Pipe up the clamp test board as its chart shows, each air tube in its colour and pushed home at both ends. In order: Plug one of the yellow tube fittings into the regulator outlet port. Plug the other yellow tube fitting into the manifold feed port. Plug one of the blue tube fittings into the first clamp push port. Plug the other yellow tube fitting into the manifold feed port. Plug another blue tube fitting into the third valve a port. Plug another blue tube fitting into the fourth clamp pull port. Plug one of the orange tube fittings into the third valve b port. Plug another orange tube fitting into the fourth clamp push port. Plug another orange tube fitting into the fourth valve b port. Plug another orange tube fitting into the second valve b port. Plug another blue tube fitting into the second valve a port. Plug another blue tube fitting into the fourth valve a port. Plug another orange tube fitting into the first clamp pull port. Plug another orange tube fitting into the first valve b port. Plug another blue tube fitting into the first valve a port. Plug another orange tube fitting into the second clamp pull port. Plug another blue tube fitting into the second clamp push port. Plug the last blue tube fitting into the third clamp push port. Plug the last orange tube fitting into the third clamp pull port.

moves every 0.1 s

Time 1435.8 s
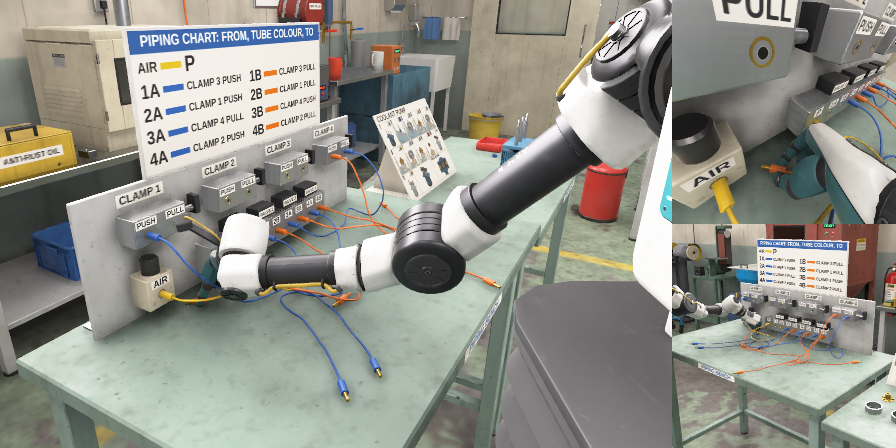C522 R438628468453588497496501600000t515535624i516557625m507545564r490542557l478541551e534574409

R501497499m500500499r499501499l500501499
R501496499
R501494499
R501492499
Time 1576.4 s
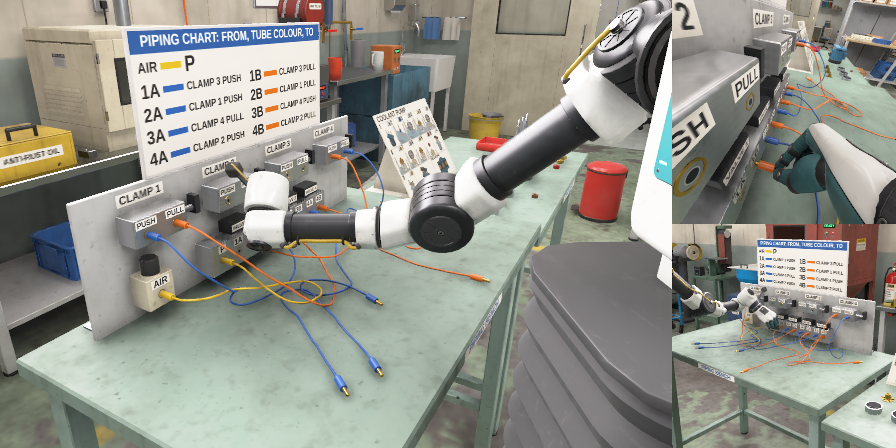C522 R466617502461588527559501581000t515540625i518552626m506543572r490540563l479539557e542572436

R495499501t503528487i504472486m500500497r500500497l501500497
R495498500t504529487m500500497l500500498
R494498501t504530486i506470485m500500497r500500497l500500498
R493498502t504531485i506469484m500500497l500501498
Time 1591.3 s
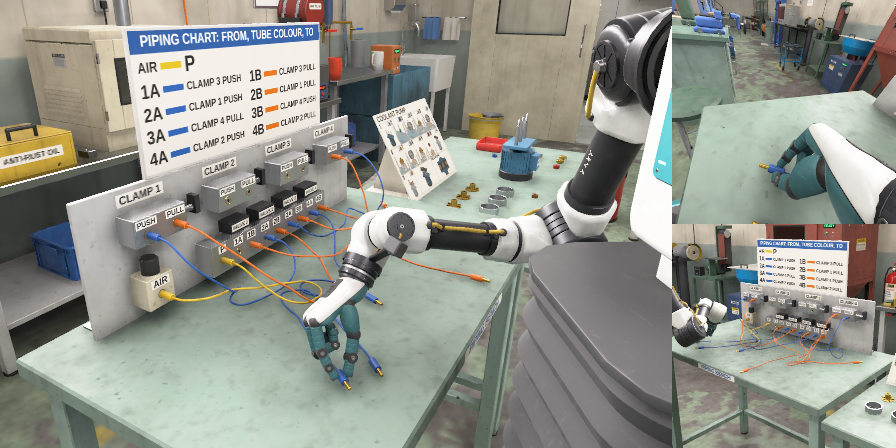C522 R503626411516588456407499464001t516534625i516556626m507544565r490542558l478541553e597585446

R507495505500495500500
R510495506500494500500
R511496507500493500500
R510497507500493500500
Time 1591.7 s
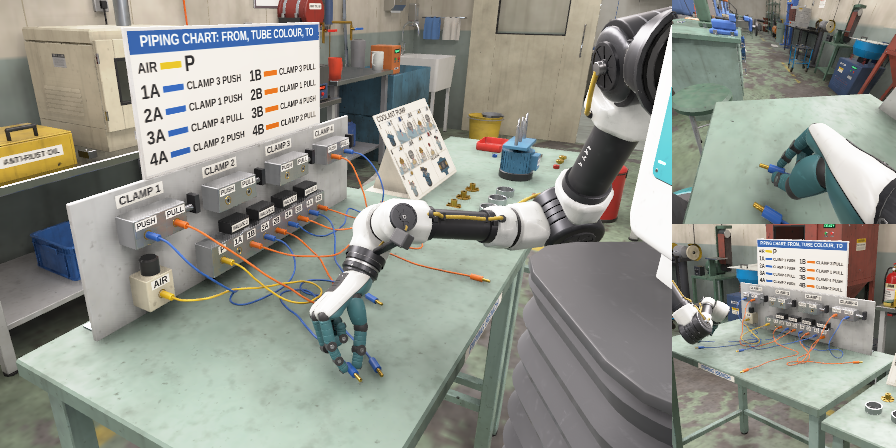C522 R507624414520588458410499456001t516534625i516556626m507544566r490542559l479541553e598580453

R509498508500492500500
R510498508500492500500
R510499508500492499500
R510499508500493499500
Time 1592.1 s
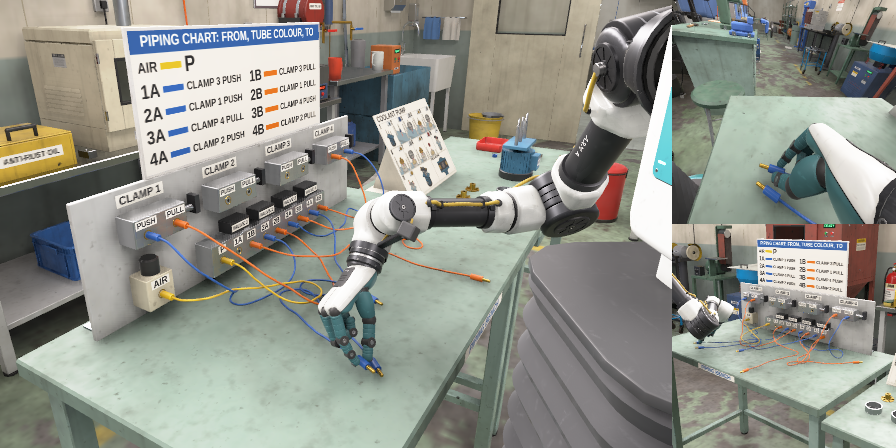C522 R511624418525588460416499446001t516534625i516556626m507544566r490542559l479541553e598575459

R508500507500494500500
R508500506500494500500
R506500505500495500500
R505500504500497500500
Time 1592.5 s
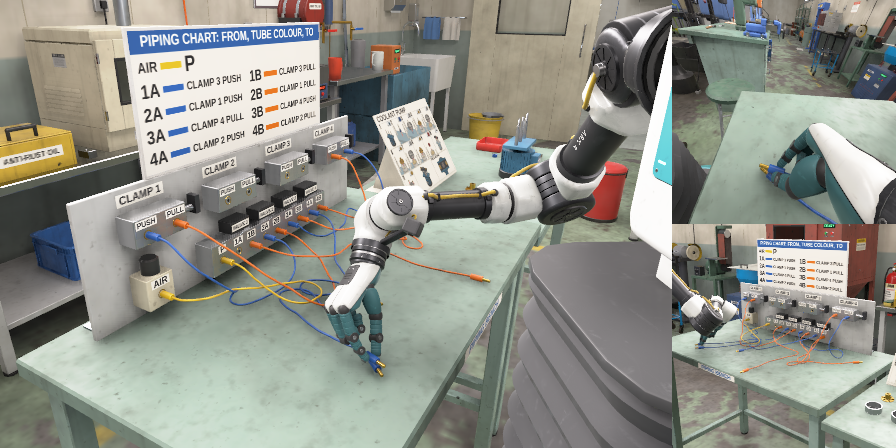C522 R515624421528588462420499440001t516534625i516556626m507544566r490542559l479541553e598572463

R503500502501498500500
hold
hold
R499500498
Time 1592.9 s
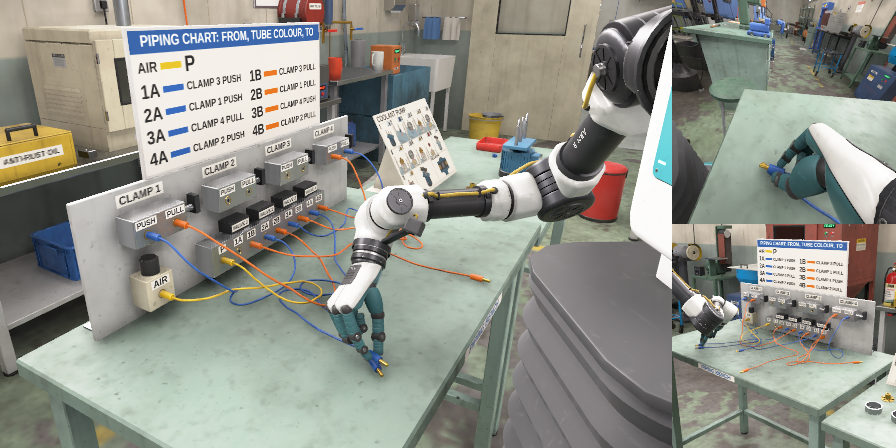C522 R516625422529589463421500438001t516534625i516556626m507544566r490542559l479541553e598571464

hold
R500501499
R500500499
R500500499
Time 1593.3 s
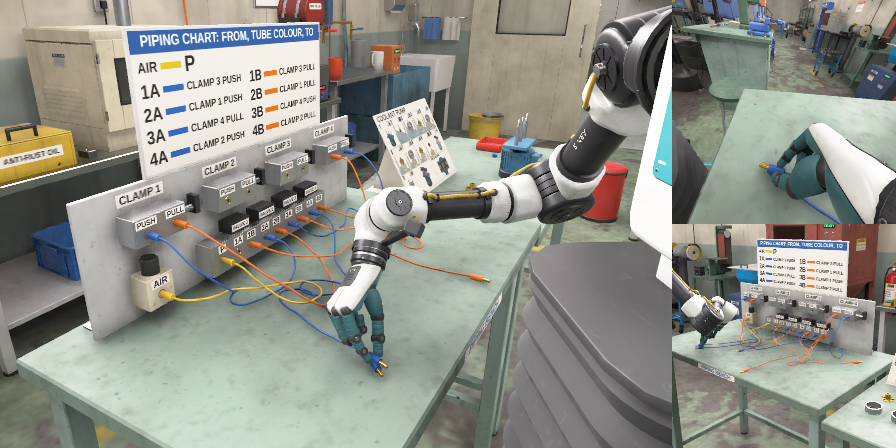C522 R516625421529589463421500438001t516534625i516556626m507544566r490542559l479541553e598572463

hold
hold
R499499499t501505499i500496499m500500501l500500501
Rt500502500i500499500
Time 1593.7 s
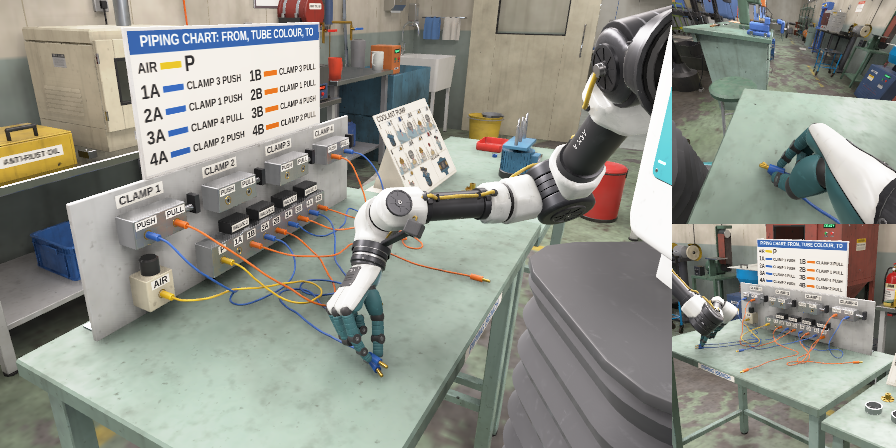C522 R515625421529589463421500438001t516534625i516556626m507544566r490542559l479541553e598572463

Rt500499500i500501500m500500499l500500499
Rt500496500i500503500m500500499l500500499
hold
Rt500497500i500503500
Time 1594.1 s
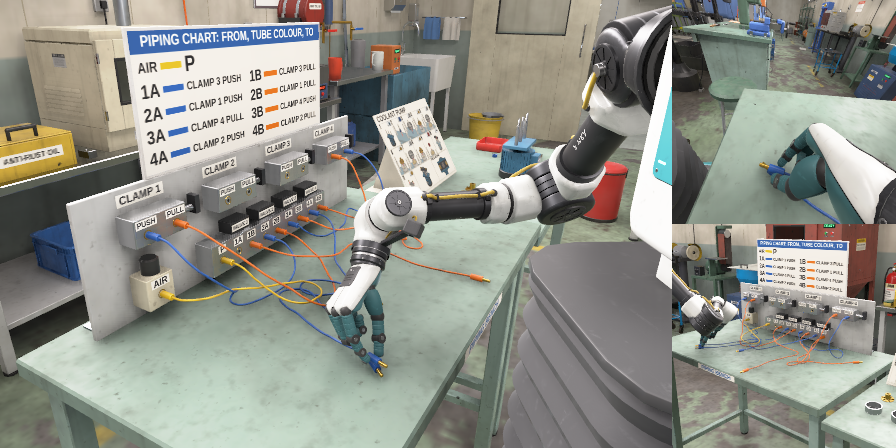C522 R515625421529589463421500438005t516531625i516559626m507544566r490542559l478541553e598572463

Rt499500500m500500502r500500502l500500502
Rt499502499m500498504r500498503l500500503
Rm500498504r500498504l500500503
Rm500498504r500498503l501498503
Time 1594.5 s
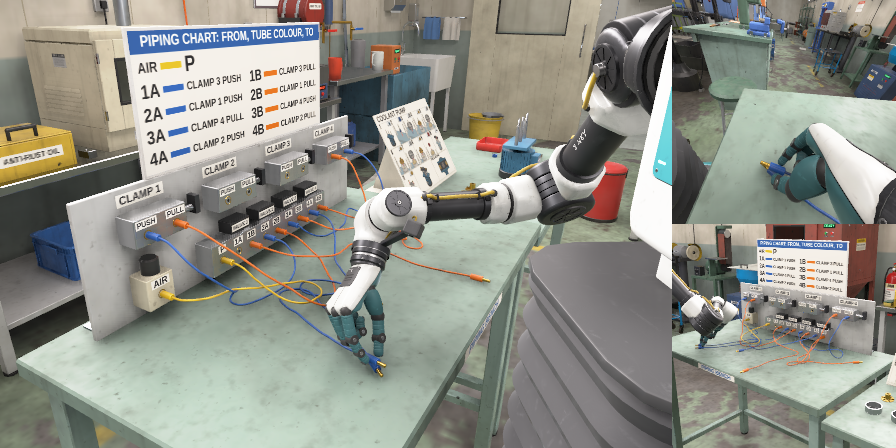C522 R515626421529589463421500438004t516532625i516561626m507542569r490540562l478541555e598572463

R500499498m500500502r500500502l501498503
R501500498m500500502r500500502l501499503
R501501499m500501502l500500502
Rr500500502
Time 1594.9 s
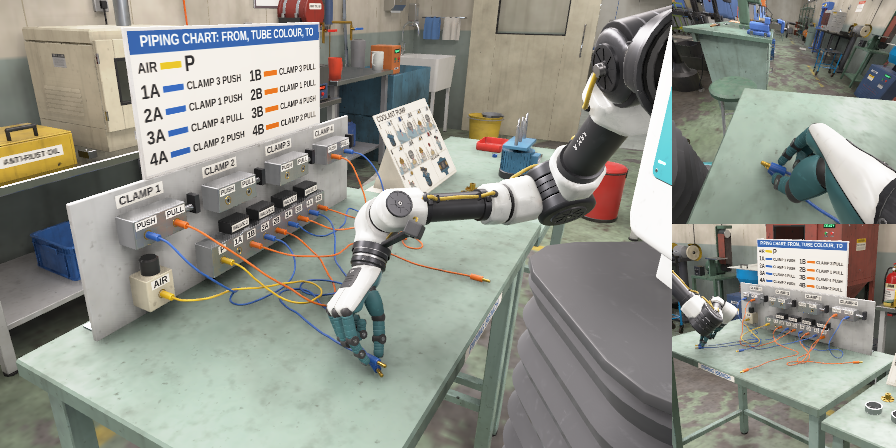C522 R516626421529589463421500438004t516533624i516561626m507542572r490539564l479539559e598572463

R500500499r500501501l500500501
R500500499m499501501r500501501
R500500499m499501501
Rm500501501
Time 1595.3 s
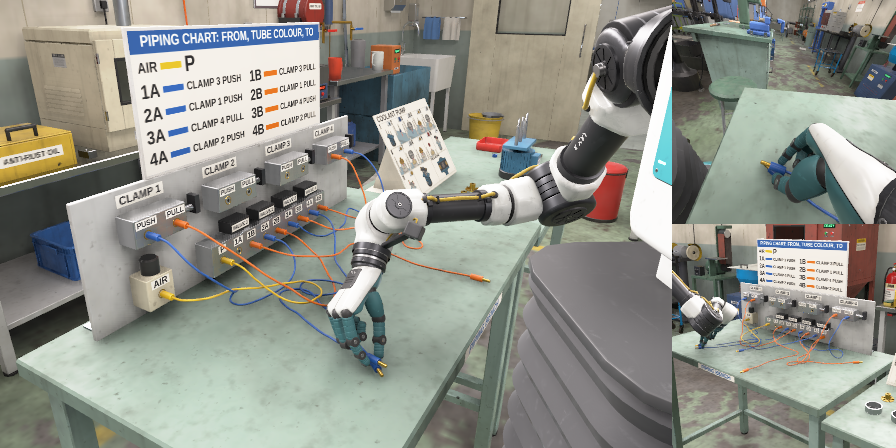C522 R516626421529589463421500438004t516533624i516561626m506543573r490540566l479539560e598573462

hold
hold
hold
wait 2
Rt499504500i500493499
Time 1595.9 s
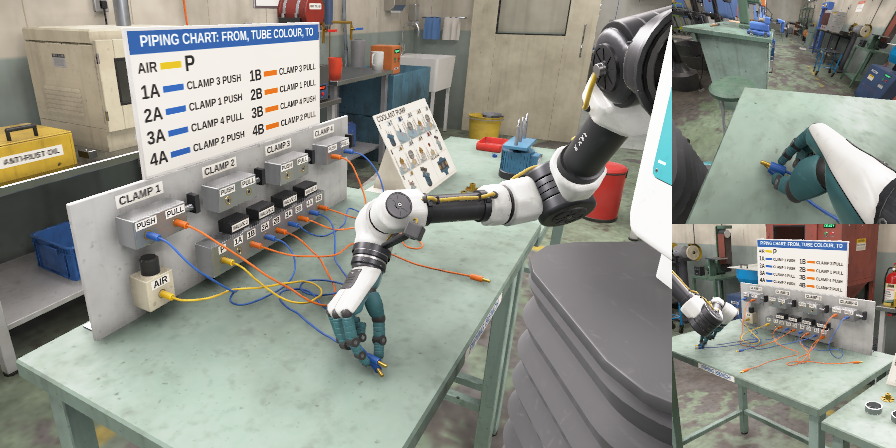C522 R516626421529589463421500438004t516533624i516561626m507544574r490540566l479539560e598573462

hold
Rt500504500i501493500
Rt501504499i501496499
Rt501508497i501492496m500500498r500500498l500500498
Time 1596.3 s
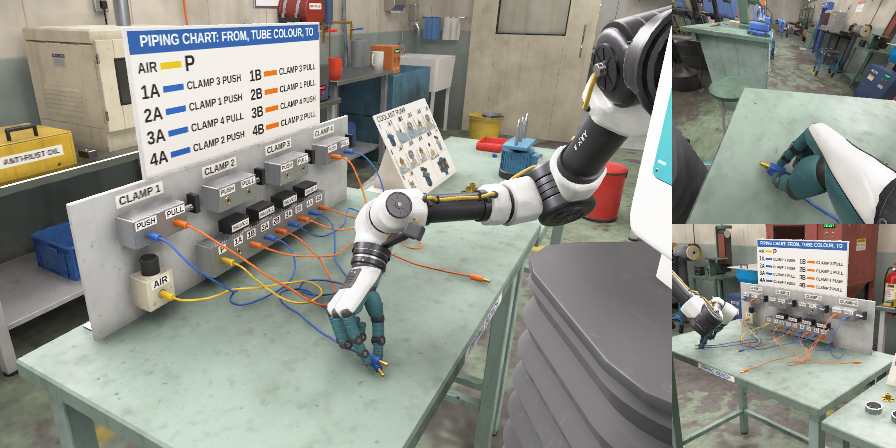C522 R516626421529589463421500438002t515534625i516557627m507544574r490540566l479539560e598572462

Rt501512496i502488495m500500497r500500497l501500497
Ri502489495m500500497
Rt501512496i502488496m500500497r500500497l501501497
Rm500500497r500500497
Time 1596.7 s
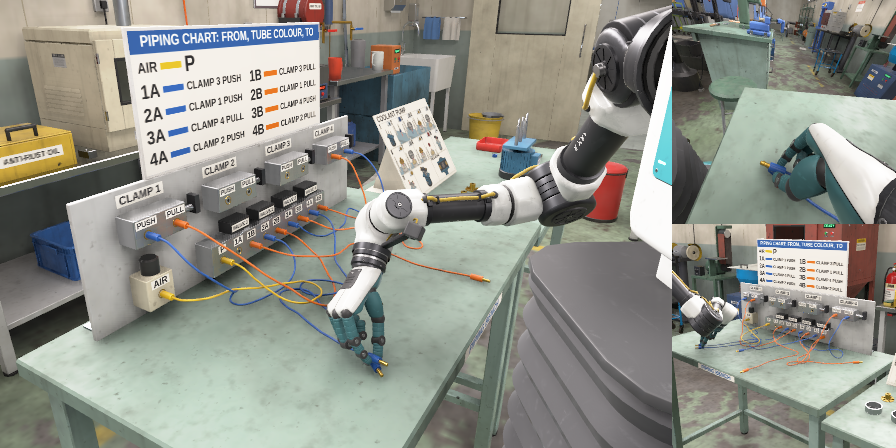C522 R516626421529589463421500438001t515535624i516557626m507544570r490540562l479540556e598573462

Rm500500497l500500498
Rm500500497r500500497l500500498
hold
Rm500500497r500501497l500501498
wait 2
R499497499m500501498r499501498l500501498
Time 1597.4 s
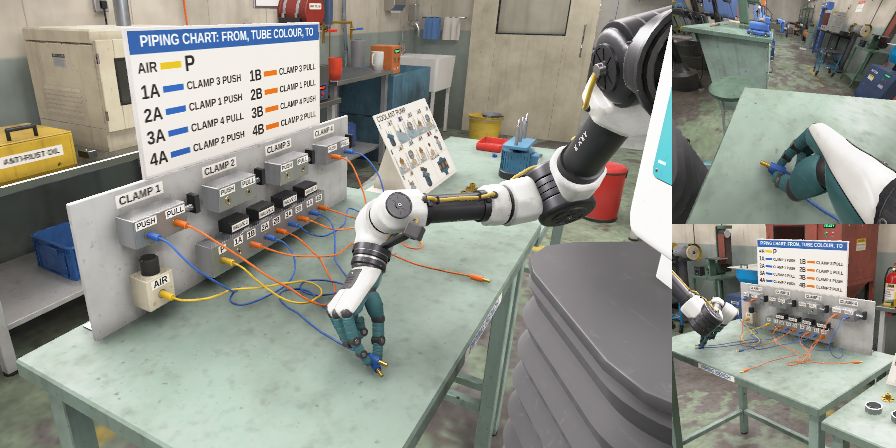C522 R516626421529589463421500438001t515535624i516557626m507544565r490541558l479541553e598573462

R500496499
R500494499
R500494499m500500499r500502499
R500492499
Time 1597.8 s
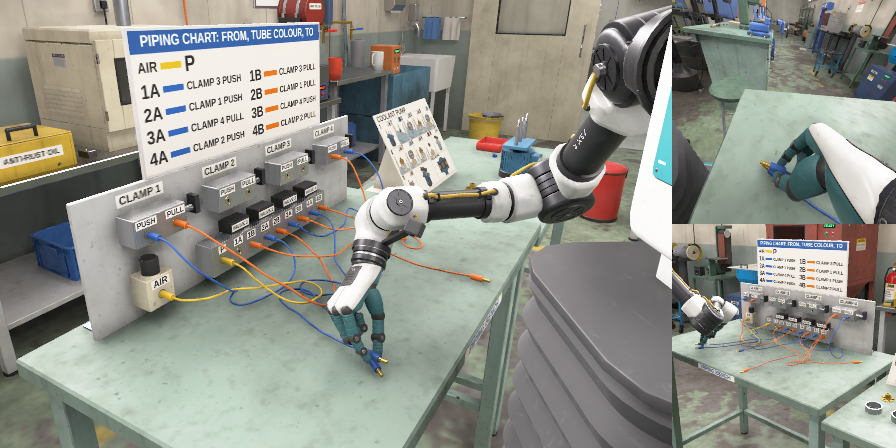C522 R516625421529589463421500438001t515535624i516557626m507545564r490542556l478542551e598571464

R500492498
R500494498
hold
R500498499
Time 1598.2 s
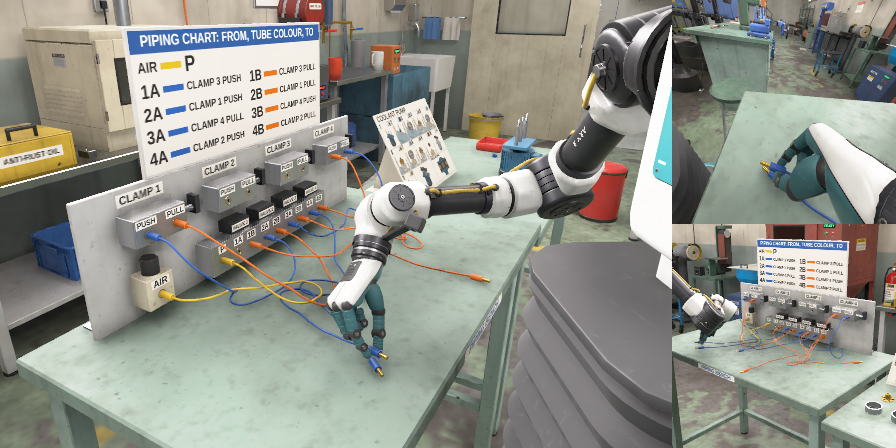C522 R516623421529589463421500438001t515535624i516557626m507545563r490543555l478542551e598570465

hold
hold
R496494497t501512496i502487495
R492489496500502500500t501513496i502486495
R488484497500508500500
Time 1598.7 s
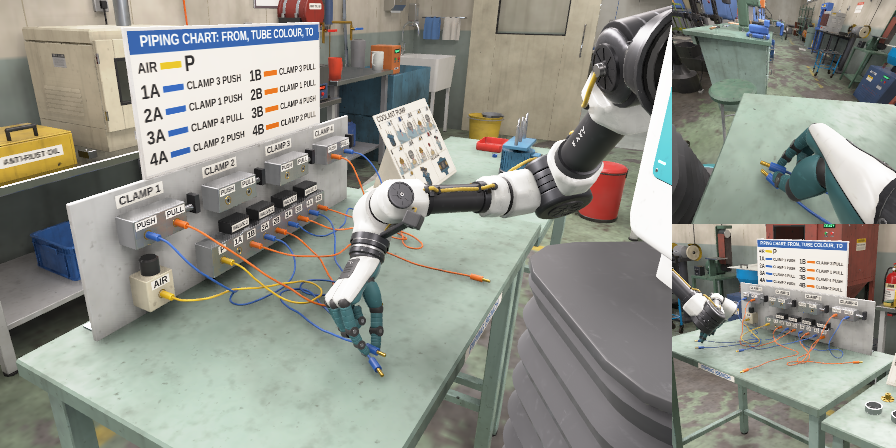C522 R514621420528588463421500439001t515535624i516557626m507545563r490543555l478542551e597570465

R486483500500514500500
R487484504500517500500
R490486506500518500500
R491488508500518500500
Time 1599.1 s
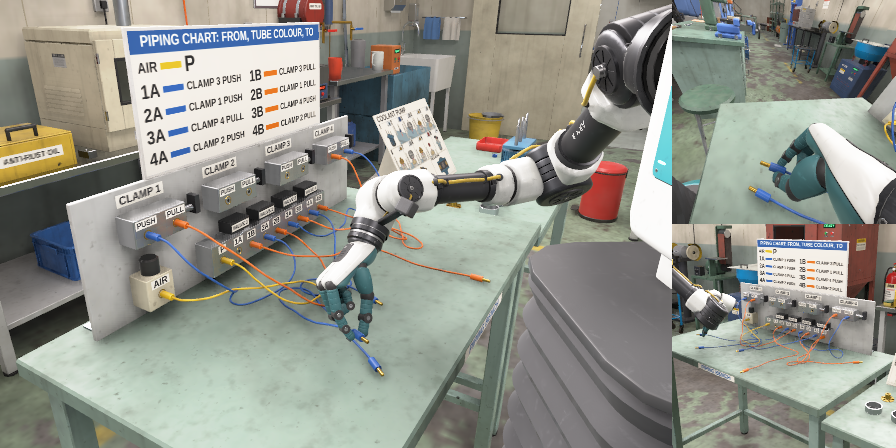C522 R509615422520588458409500458001t515535624i516557626m507545563r490543555l478542551e599565470

R492491509500518500500
R493492509500518500500
R494493509500518500500
R494494509500518500500
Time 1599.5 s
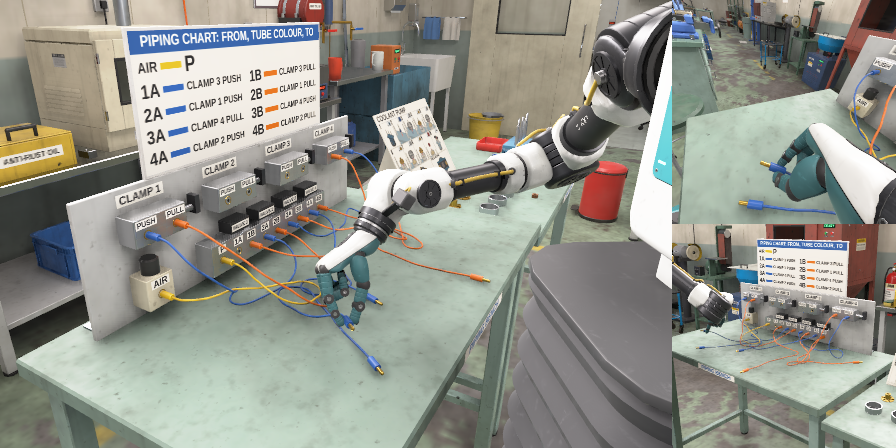C522 R506612426509588454402500482001t515535624i516557626m507545563r490543555l478542551e602559474

R494495509500518500500
R494495509500517500500
R495495509500517500500
R495495508500518500500
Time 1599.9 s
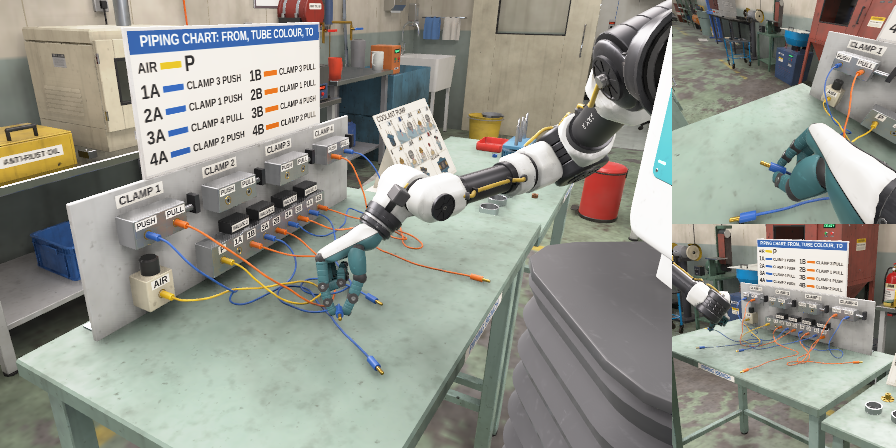C522 R503610430497588453400500507001t515535624i516557626m507545563r490543555l478542551e606558474

R495496508500518500500
R495497508500518500500
R495497508500518500500
R496497508500518500500
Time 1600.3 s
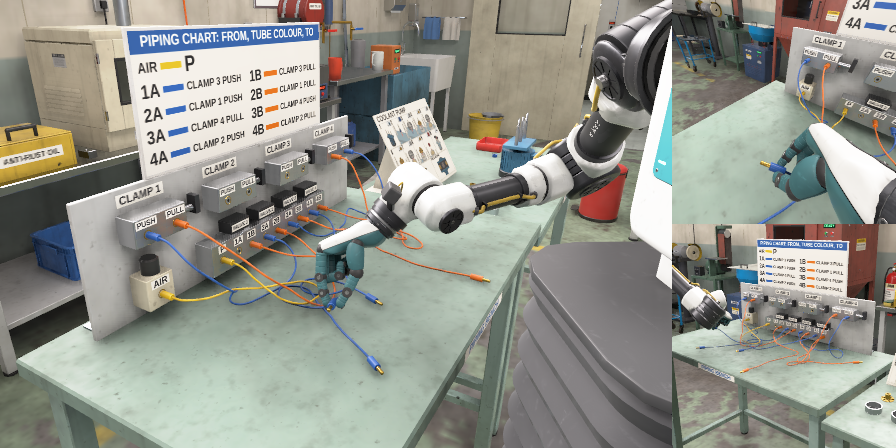C522 R501609434485588455405500532001t515535624i516557626m507545563r490543555l478542551e610563469

R496497509501517500500
R496498509501517500500
R496498508500517500500
R496498508500518500500
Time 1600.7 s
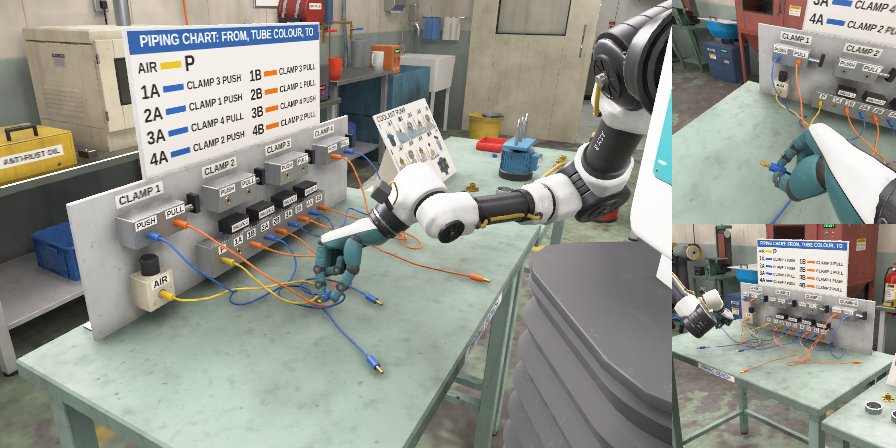C522 R499608438474588460416500554001t515535624i516557626m507545563r490543555l478542551e611571461

R495498508500518500500
R495498508500518499500
R495498508501517499500
R496498508501517500500
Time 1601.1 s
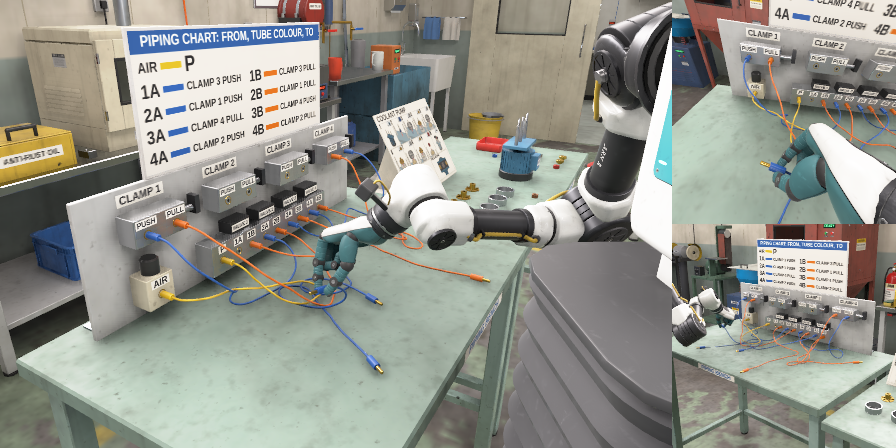C522 R497607442466588468432501574001t515535624i516557626m507545563r490543555l478542551e609580450

R496499508500518500500
R496499508500518500500
R495498508500517500500
R495498509500518500500
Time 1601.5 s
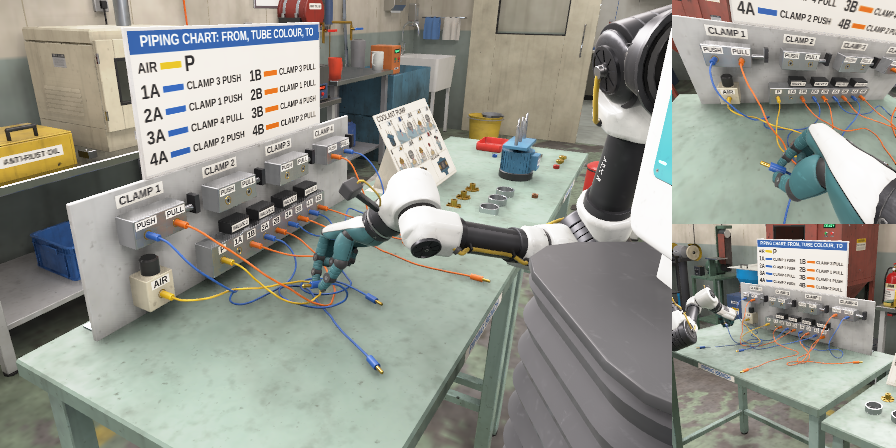C522 R495607447458588477453501588001t515535624i516557626m507545563r490543555l478542551e605587439

R495498509501518499500
R496499509501518499500
R496499508500518500500
R496499509500518500500
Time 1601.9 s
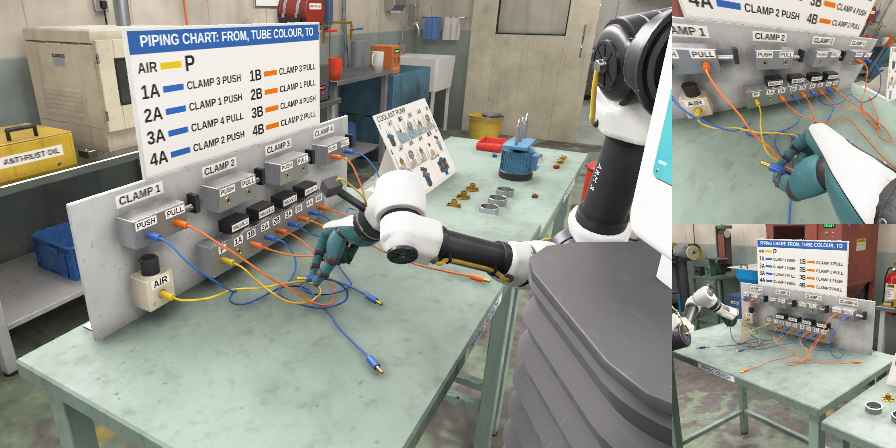C522 R493607451454588488477501597001t515535624i516557626m507545563r490543555l478542551e597592429

R495499509500517500500
R495499509501517500500
R495499510501518499500
R495499511500518499500
